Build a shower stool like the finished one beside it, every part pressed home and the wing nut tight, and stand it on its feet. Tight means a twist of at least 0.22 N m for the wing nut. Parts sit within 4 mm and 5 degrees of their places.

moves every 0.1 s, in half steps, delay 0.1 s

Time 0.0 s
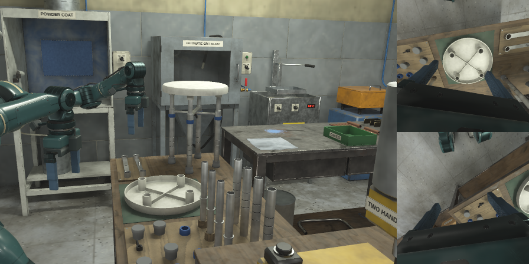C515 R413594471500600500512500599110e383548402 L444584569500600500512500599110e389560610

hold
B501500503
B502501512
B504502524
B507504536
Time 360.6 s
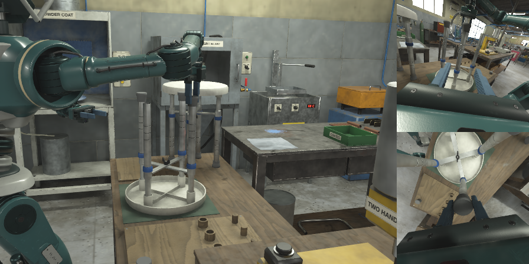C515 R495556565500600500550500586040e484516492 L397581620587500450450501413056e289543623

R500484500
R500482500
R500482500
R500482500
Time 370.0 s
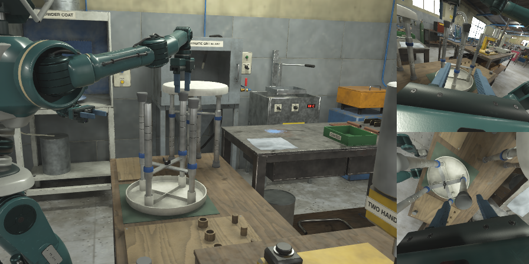C515 R484553605500600500550500587062e465512533 L397581620587500450450501413056e289543623

R499516503
hold
R500502500
hold
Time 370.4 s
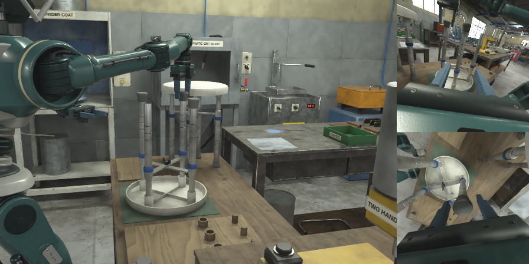C515 R484558605500600500550500586062e466514533 L397581620587500450450501413056e289543623

hold
hold
R501498497500500500460
R503498496500500500460
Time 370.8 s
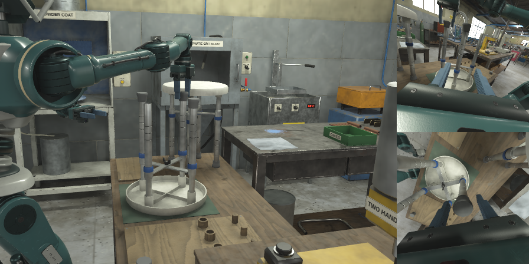C515 R484558605500600500550500586060e466515533 L397581620587500450450501413056e289543623

R504498498500500500460
R502500499500500500460
R500500500500500500490
R500500500500500500490
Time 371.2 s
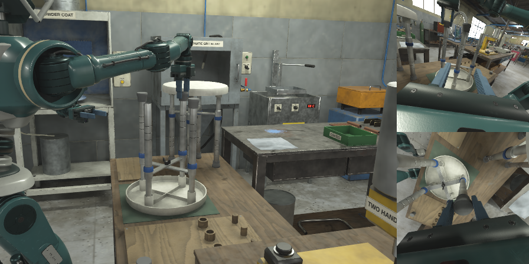C515 R485558605500600500550500586040e467515532 L397581620587500450450501413056e289543623

R500500500500500500490
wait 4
R500498500
R500494500
R500492500
R500490500
R500488500
R500486500
hold
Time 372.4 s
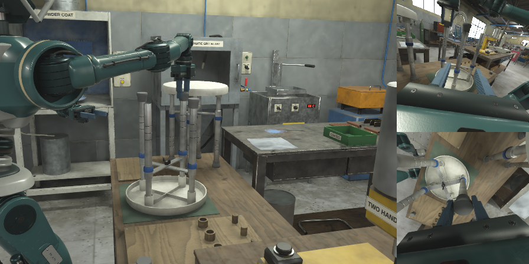C515 R485558605500600500550500586040e467514532 L397581620587500450450501413056e289543623

R497486499
hold
hold
hold
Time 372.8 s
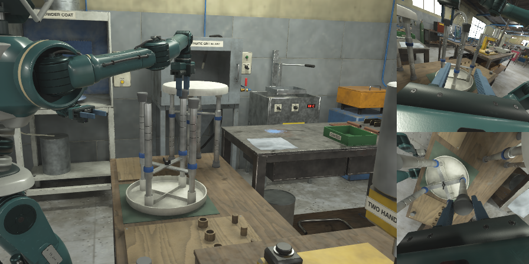C515 R485556605500600500550499586040e466513532 L397581620587500450450501413056e289543623

hold
R500494500
R501490502
R498484501
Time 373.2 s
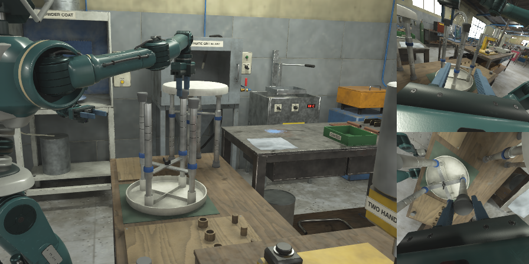C515 R485555605500600500550500587040e466513533 L397581620587500450450501413056e289543623

R498482501
R500480500
R502484499
R500488500
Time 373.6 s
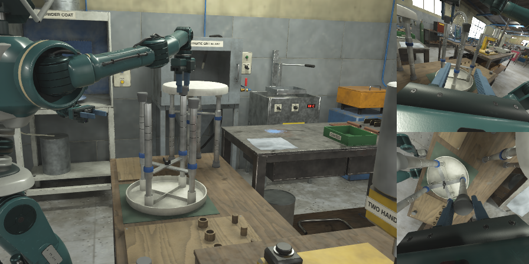C515 R485551605500600500550500586040e465512533 L397581620587500450450501413056e289543623

R500492500
R500494500
hold
hold
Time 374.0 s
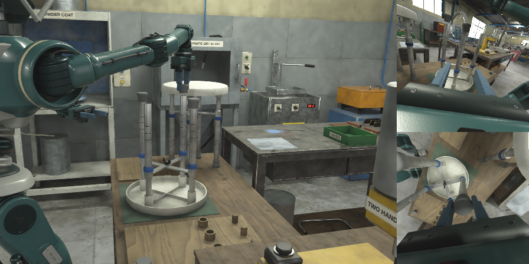C515 R485550605500600500550500586040e465511534 L397581620587500450450501413056e289543623

hold
R500504500
R499508498
R502510499
R502510499
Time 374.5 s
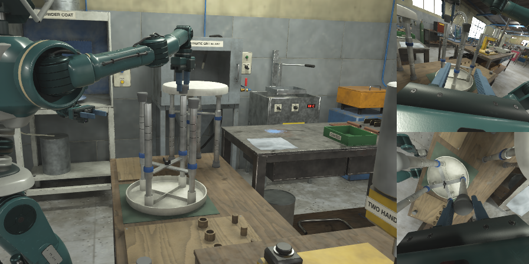C515 R485551604500600500550500586040e465511533 L397581620587500450450501413056e289543623

R500510500
R498508501
R498508501
R500508500
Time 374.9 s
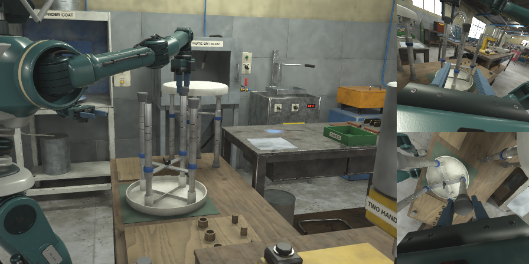C515 R485553605500600500550500586040e465512533 L397581620587500450450501413056e289543623

R502506499
R500504500
R500504500
R500506500
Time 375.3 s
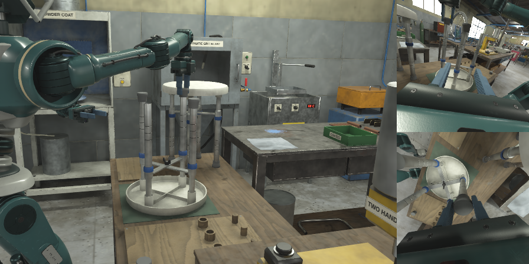C515 R485554605500600500550500587040e466513533 L397581620587500450450501413056e289543623

hold
hold
hold
R500502500
R500506500
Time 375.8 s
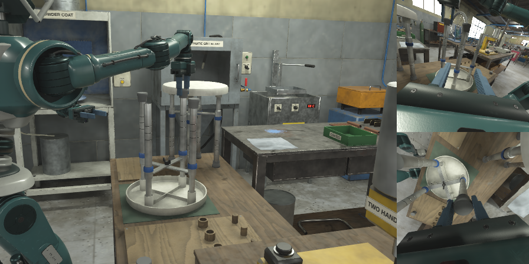C515 R485555605500600500550500586040e466513533 L397581620587500450450501413056e289543623

R500508500
R502508499
R502510499
R500510500
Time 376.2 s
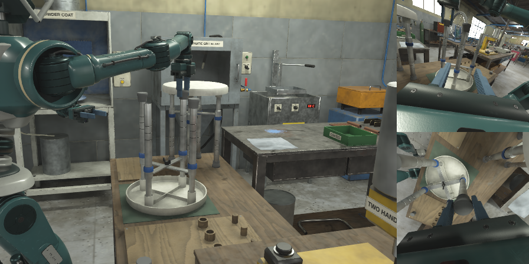C515 R485556605500600500550500586040e466514532 L397581620587500450450501413056e289543623

R500510500
R499510498
R499512498
R500516500
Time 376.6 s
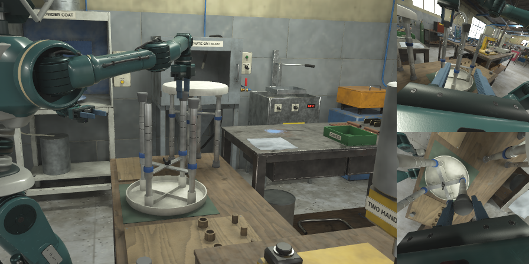C515 R485558604501600500550499586040e467515532 L397581620587500450450501413056e289543623

R500520500
R500522500
R501524502
hold
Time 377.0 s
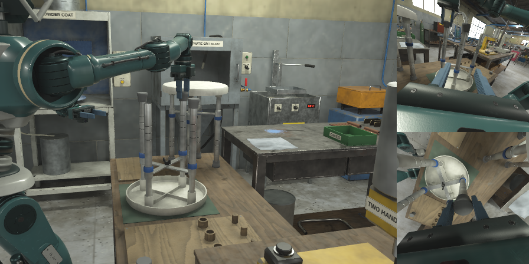C515 R485558604501600501550499586040e467515532 L397581619587500450450501413056e289543623

hold
R500518500
R500514500
R502508499
R502504499
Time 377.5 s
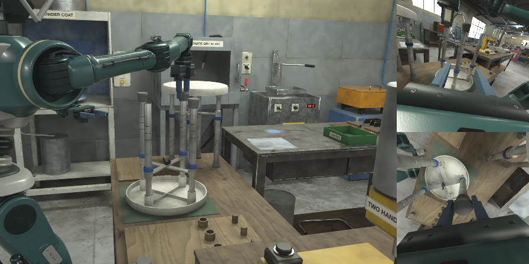C515 R485558604501600500550499586040e467515532 L397581620587500450450501413056e289543623

R502500499
R500496500
R500494500
R500492500
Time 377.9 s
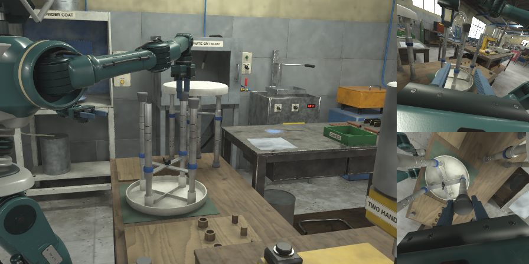C515 R485558604500600500550500586040e467515532 L397581620587500450450501413056e289543623

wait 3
R497496499
R497498499
hold
R500498500
